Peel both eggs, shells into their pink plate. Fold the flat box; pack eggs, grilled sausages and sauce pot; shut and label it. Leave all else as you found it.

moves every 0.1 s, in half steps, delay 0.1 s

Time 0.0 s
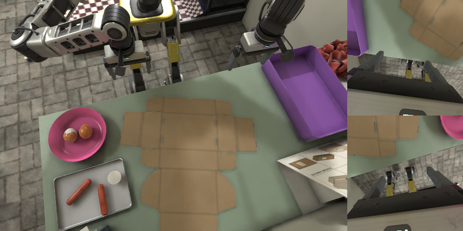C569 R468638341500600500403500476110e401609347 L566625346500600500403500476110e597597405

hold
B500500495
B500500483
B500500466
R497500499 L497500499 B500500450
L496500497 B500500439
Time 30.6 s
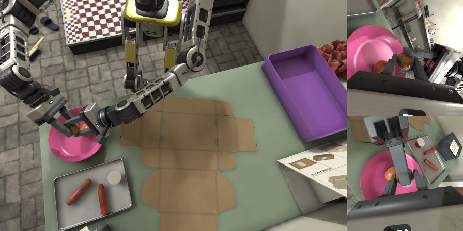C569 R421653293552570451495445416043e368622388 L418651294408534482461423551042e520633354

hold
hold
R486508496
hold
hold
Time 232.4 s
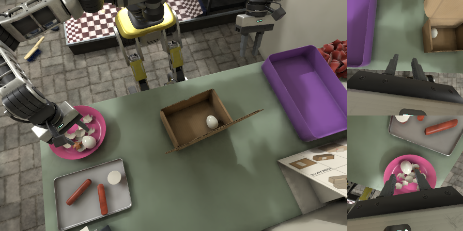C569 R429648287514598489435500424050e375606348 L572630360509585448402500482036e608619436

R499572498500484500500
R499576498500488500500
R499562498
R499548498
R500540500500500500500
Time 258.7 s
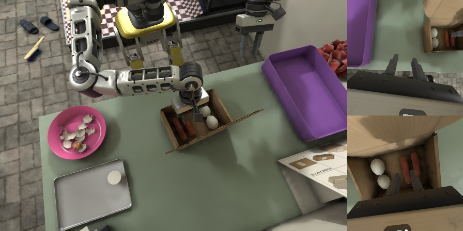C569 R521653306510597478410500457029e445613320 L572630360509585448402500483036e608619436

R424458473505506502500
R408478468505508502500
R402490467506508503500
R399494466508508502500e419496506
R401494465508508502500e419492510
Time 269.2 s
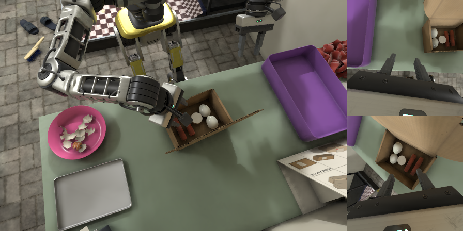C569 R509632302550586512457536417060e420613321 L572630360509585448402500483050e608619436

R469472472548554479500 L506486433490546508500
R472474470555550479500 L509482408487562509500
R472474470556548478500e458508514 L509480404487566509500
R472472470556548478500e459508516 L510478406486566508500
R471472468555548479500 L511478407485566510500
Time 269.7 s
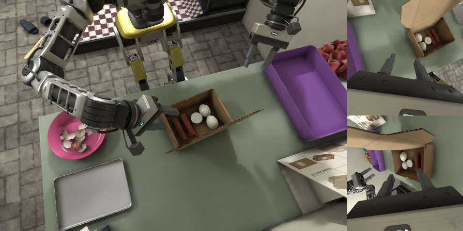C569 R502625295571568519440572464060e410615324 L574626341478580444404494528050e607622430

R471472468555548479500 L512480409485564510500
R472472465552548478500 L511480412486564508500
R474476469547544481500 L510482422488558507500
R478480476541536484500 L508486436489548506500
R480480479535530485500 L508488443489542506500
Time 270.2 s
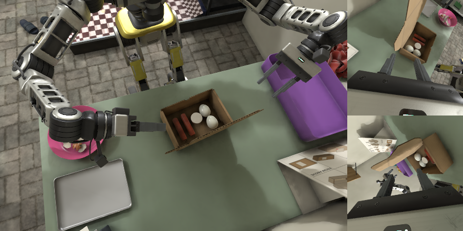C569 R494618286589544510455584530060e398619330 L577621317441570460438493578050e597619401

R483486482528524489500 L506490456493532504500
L502494478496516502500
R499498498504504498500 L500498496
L501500502499500498500
hold
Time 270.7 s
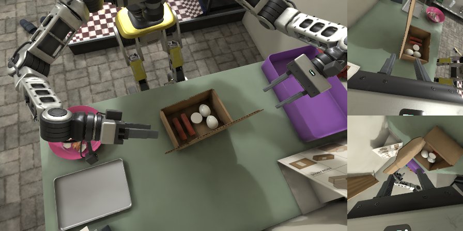C569 R492616284593538505464581546060e395619332 L578619312434567467451495587050e592613392

hold
hold
R515494494531498499500 L493510495
R529488486562496496500 L484518491
R534486484575494495500 L479524486
R532484483575496495500 L478522489
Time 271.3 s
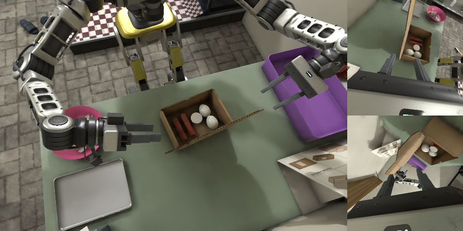C569 R495614282593532517465566566060e405619327 L575622310434567467451495587050e592615391

R532482483575496495500 L479520491
R533482482574496494500 L483518493
R533482482572496495500 L485516493
R534482484569496497500 L485514490
R547486499551494497500 L486514492
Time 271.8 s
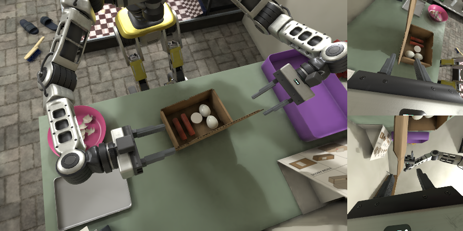C569 R504610277593508536463511592060e424619321 L570627308434567467451495587050e590618391

R561492517527492499500 L487514493
R565496526509494500500 L485514494
R554500523502496499500 L487512493
R530500513 L493508495
R511500503500498500500
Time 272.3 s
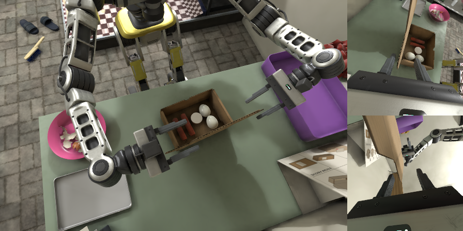C569 R517608281591500542458494591060e433619320 L567630306434567467451495587050e589620390

L500500500
hold
R498500501500500500460 L500500500500500500460
R498500501500500500460 L500500500500500500460
R500500500500500500460 L500500500500500500460
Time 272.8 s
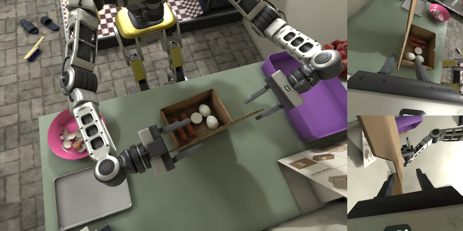C569 R518608281590500543457494590043e435619320 L567630306434567467451495587046e589620390

R502500499500500500480 L500500500500500500486
hold
R501500502
hold
R499500503500500500500
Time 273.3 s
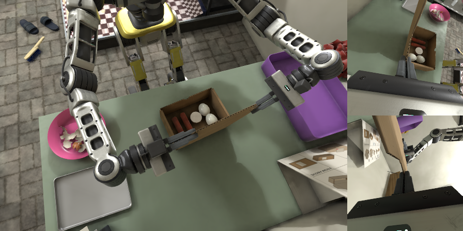C569 R518608281591500543458494590002e434619320 L567630306434567467451495587002e589620390

hold
hold
hold
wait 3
R493502515473500488500 L498500505495498498500
R488504532444500473500 L494498510491496496500
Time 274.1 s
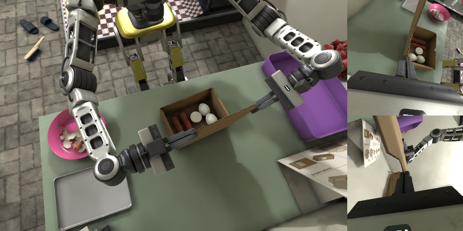C569 R518608281591500542458495591002e434619320 L567630306434567467451495587002e589620390

R483506539433500468500 L493500513489492497500
R483510536430498468500 L492500511489492497500
R482516535430498468500 L492500511491494496500
R484518534430500468500 L492500511489494497500
R486522533430500468500e473532517 L492500511489494497500
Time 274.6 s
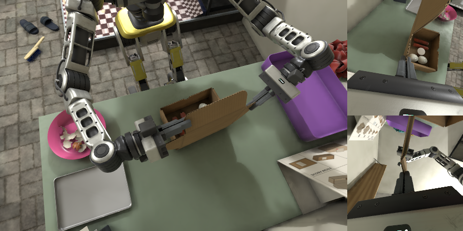C569 R514610291591500542466560573002e423631325 L565631309440566455446507584002e593627399

R489524529431500469500e477528517 L494500510492494498500
R491524521435500469500e488528516 L495500507495496498500
R496524514439500472500e496524514 L496500505497498499500
R498524508440500474500 L498500501498500501500
R500524504443500474500
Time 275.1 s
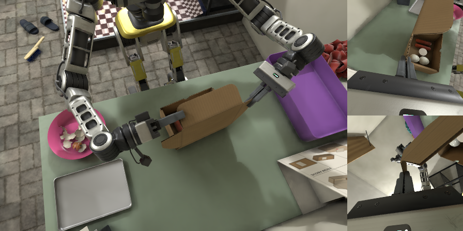C569 R511616297591500542489596525002e420638329 L565631311443565449443514581002e595630403

R501524502443500474500
R502524499443500474500
R503524496443500474500
R503522494443500474500
R505522493443500474500
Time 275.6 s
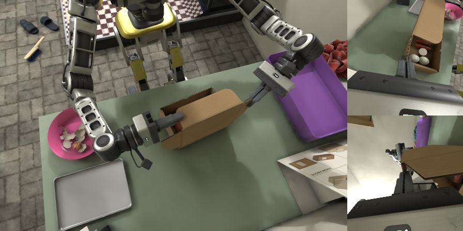C569 R511621297590500543510597478002e423642331 L564631311443565449443514581002e595630403

R504520491443500474500
R506520490443500474500e513504500
R506516490451500477500e511500499
R503506496485502494500
R498494505527502515500
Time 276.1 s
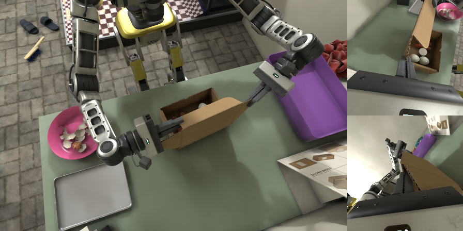C569 R512625294590500543531570436002e427643331 L564631311443565449443514581002e594630402

R495486512553502526500
R495482512562500530500
R496478509566500533500
R498478505566500533500
R499476503566500533500
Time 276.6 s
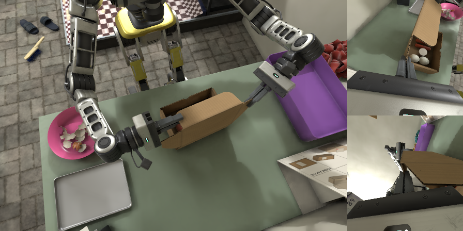C569 R511621297591500542511596476002e423641331 L564631311443565449443514581002e594630402

R501478502562500530500
R500486500540500519500e487484493
hold
R500500500504500503500
hold
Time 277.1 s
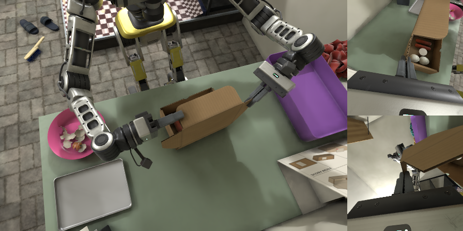C569 R511617297591500543495599511002e421639330 L564631311443565449443514581002e594630402

hold
R500502500499500503540
R500502500499500503540
R500500500500500500537
hold
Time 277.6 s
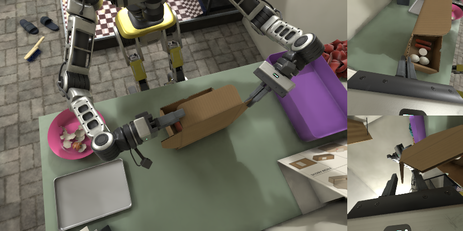C569 R511618297591501543494599511050e421638329 L564631311443565449443513581002e594630402

R494498497
R462498480
R428498464496500500500
R425498463476500502500
R444496469455500502500
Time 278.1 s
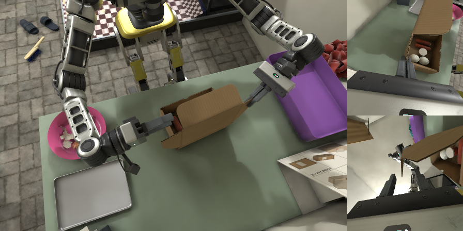C569 R499617291591504542494600504050e416636329 L564631311443565449443513581002e594630402

R463496474437500502500
R474496478428500503500
R479496478425500505500
R480496477425498505500
R484498479424492503500e484474495
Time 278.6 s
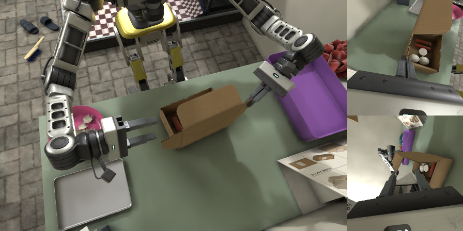C569 R492616285590531531491582444050e413628327 L564631311443565449443513581002e594630402

R489504483427486504500
R496510489431478503500
R502514492432470505500
R507516492432466505500
R507516492433466507500
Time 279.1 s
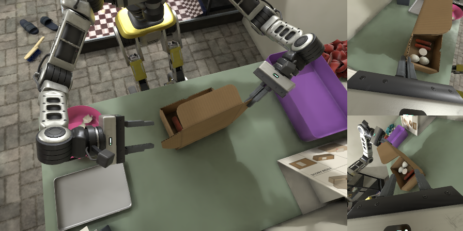C569 R491619282582552523507531405050e414624325 L564631311443565449443513581002e594630402

R507518492433468507500
R509518491435470506500
R525528496455478504500
R543542504476488502500
R550546509491494500500
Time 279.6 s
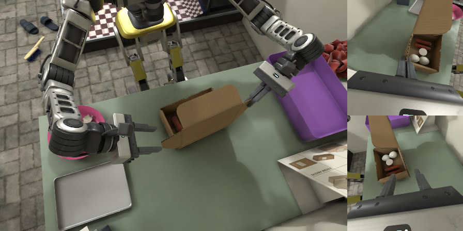C569 R495624280575565514528488405050e416623324 L564631311443565449443513581002e594630402

R543538508
R525522504
hold
hold
R500498500
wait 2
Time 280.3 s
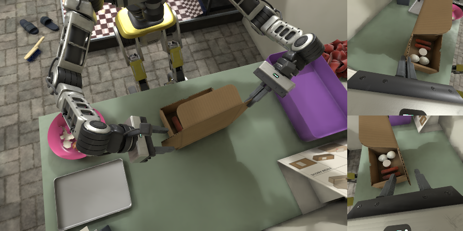C569 R502631282575565514529486405050e420627324 L564631311443565449443513581002e594630402

R500500500500500500460
R500500500500500500460
R502500499500500500460
R502500499500500500486
hold
R501500502
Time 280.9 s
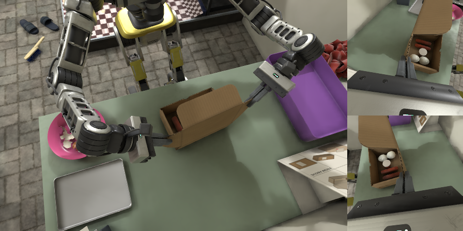C569 R503631281575565514529486405002e420627324 L564631311443565449443513581002e594630402

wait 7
R500500500
hold
hold
R499502510501528497500 L494502506497476504500
R497502520501556493500e424528532 L488502511494452506500
R496502525501564490500e422526536 L484504516493442508500
R500502521502560492500e447516529 L483504514496442509500
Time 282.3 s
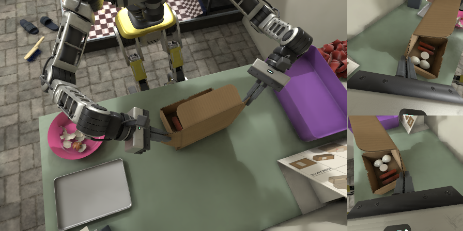C569 R502631285579561489497486401002e408631330 L563631313458561433422514562002e597634411

R503504519505558493500 L482506510498442508500
R505502518505558493500 L481504508498444508500
R507504517506556494500 L481504506498444508500
R510504515506556494500 L481504503498444508500
R510502515505556493500 L479504500498444508500
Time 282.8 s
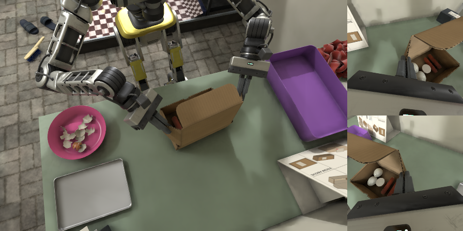C569 R503632289569557455451491413002e404634333 L559631315491557418402509517002e595639413

R512502514505558493500 L480504497496444509500
R515502510505558493500 L482502496496444509500
R516502509505556493500 L481502494496444509500
R517500507505556493500 L482502492498444508500
R515502507502554492500 L483504493495448507500
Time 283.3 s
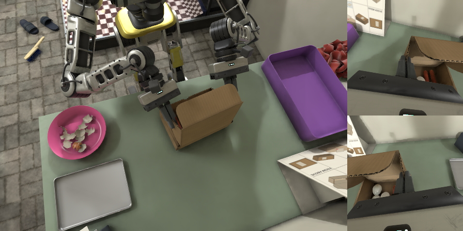C569 R507632292538555425411500455002e426642331 L553632314534555423408500460002e579644395

R505510513489534488500 L482510505481468499500
R494518522472512486500 L484518520469488489500e503526526
R487524526464500483500 L485524527464498483500e520530549
R488526525464500483500 L488526525464500483500
R489528522464500483500 L489528522463500482500
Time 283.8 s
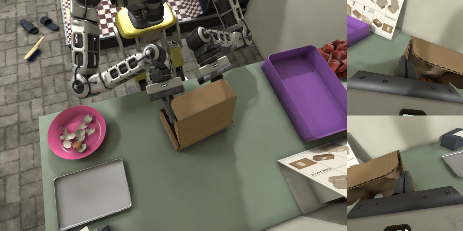C569 R506636298532530410405505468002e423650337 L550636319549530418415494447002e577650400

R491530521464500483500 L490530519463500482500
R492530518464500483500e461522533 L492532518463500482500
R493530517466500484500e471516527 L493530515466500484500
R497518511479500491500 L494520510479500491500
hold
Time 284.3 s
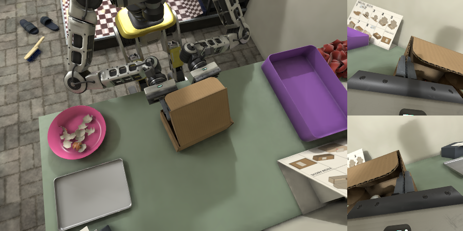C569 R504643302534498406406509466002e415655344 L548642323551498414414491449002e579655410

R500500500 L498502501500502500500
hold
hold
L500500500500500500500
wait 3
L500500500500500500540
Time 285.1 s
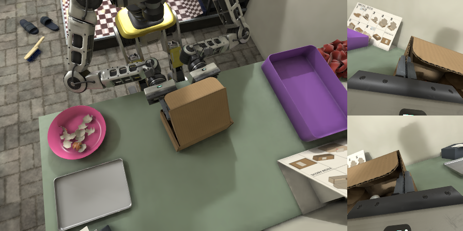C569 R504643303534497406406509466002e414655345 L548643323551497414414491450002e579656411

L500500500500500500540
L500500500498500501540
L500500500498500501526
hold
hold
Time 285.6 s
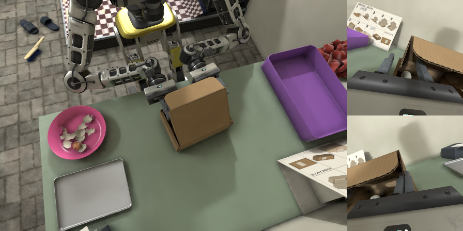C569 R504643302534497406406509466002e414655345 L548643323551496414414491450061e579656411

L499500503502500499500
L492502532515514499500
L485504568533530498500
L505504572532542496500e590444585
L534504550522548495500
L540504528520556503500
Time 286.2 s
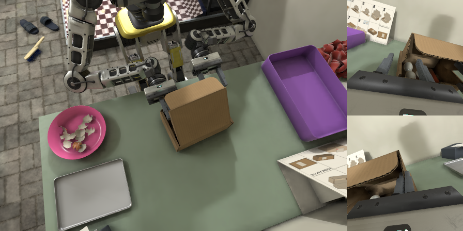C569 R504643303534497406406509466002e414655345 L548644335530512405405501470061e596645427

L527502515523560513500
L518500513533546514500e553374567
L521500514541524507500
L523496513546514500500
L518478508542514493500
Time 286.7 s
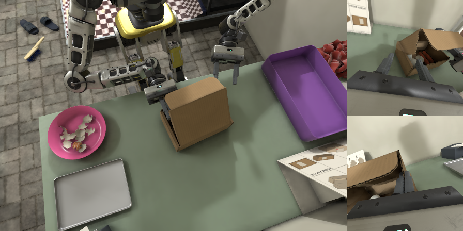C569 R504643303534497406406509466002e414655345 L555644340492540409400496507061e609617442

L514450501535516490500
L512436498534520486500
L511432496534526488500
L511430496536530492500
L490440485535542492500
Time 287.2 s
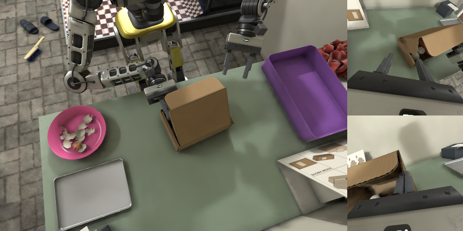C569 R504643303534497406406509466002e414655345 L559630339483568428403502524061e610604435

L456456469530556488500
L430472459526566486500
L420482455523570483500
L418488454519564485500
L417494452516554487500
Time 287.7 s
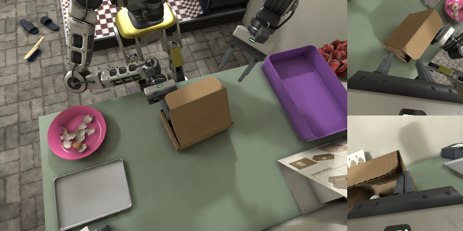C569 R504643303534497406406509466002e414655345 L545620330464586463430501572061e601597404

L414500451511540492500
L413506449510526497500
L412510448508516498500
L413512449506512499500e424486432
L428520460504510500500
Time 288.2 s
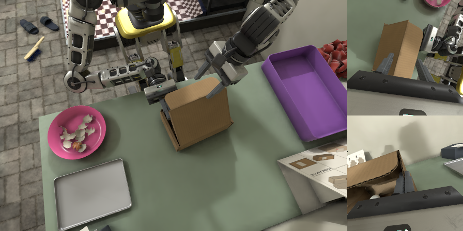C569 R504643303534497406406508466002e414655345 L524620319461590483453496588061e585595384

L452532471502506499500
L476540486502502499500
L491540496
L497530499
hold
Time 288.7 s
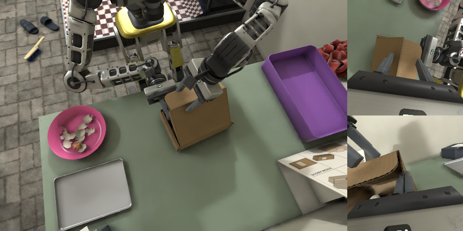C569 R504643303534497406406509466002e414655345 L513629313461591488458493590061e575597376

hold
R502500499500500500518 L500502500
L501506497496500497500
L500508496494502497500
R500500500 L501506497495502498500
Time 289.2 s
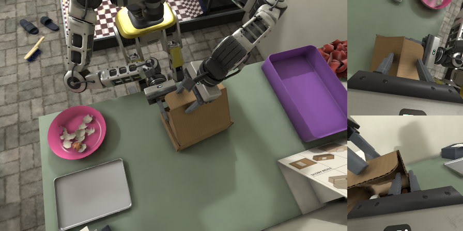C569 R504643302534497406406508466020e414655345 L513631312462591486458496590061e576598376

R496500505501498502500
R476500531510484515500
R455502554517468527500 L500502500
R447502536516454525500e367424511
R452506504515446519500e355394522
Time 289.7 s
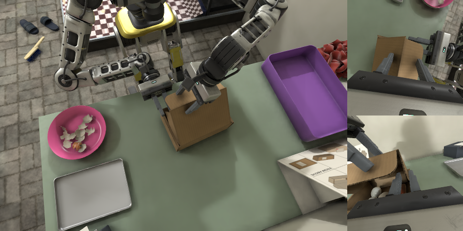C569 R499643308544507411410502456020e404650345 L513631312462591485458498591061e576598376

R462504489522450520500e384378513
R470502491531462524500
R476500486531470527500
R481504474525474530500
R484506466519476531500
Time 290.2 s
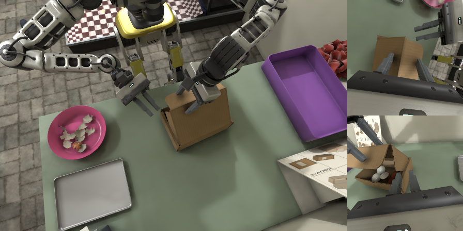C569 R489644307571539441436500423020e378618347 L513631312462591485458498591061e576598376

R492508461516472530500
R503510455514468526500
R513510449513464525500
R518512445512460526500
R521512434511452528500
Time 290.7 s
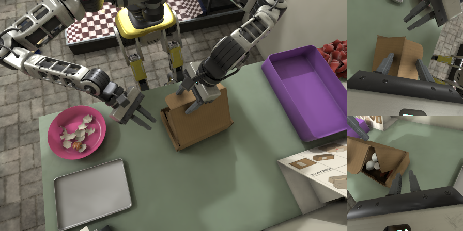C569 R488646296571561464456498410020e382614341 L513631312462591485458498591061e576598376

R527514428512446526500
R541516430507446512500
R550520434503452501500
R547522440500460496500
R541520446498466496500
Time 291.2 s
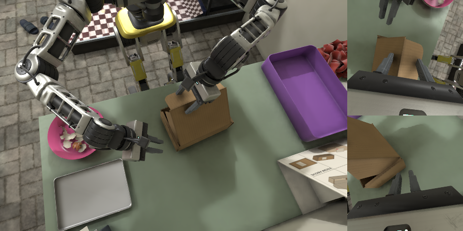C569 R499650276568573504505501400020e413619324 L513631312462591485458498591061e576598376

R544522460498472496500
R558528482498476496500
R568534504499482498500
R568534520498490501500
R558530527498494501500
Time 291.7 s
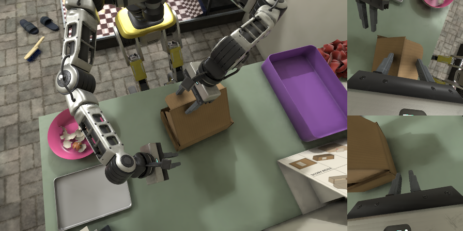C569 R514657271568570520528501404020e438619321 L513631312462591485458498591061e576598376

R547524527500494500500
R533516518500494500500
R516508509
hold
hold
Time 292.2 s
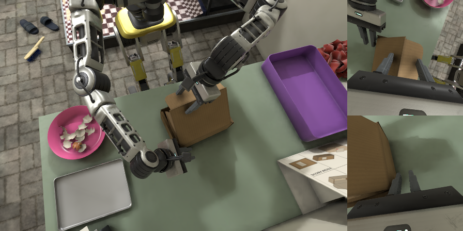C569 R523661276567571523533500405020e443621321 L513631312462591485458498591061e576598376

hold
hold
R498500501500498500500 L500506496496500497500
R499500503 L502512492491500496500
R501500502500498500500 L504518491488500495500
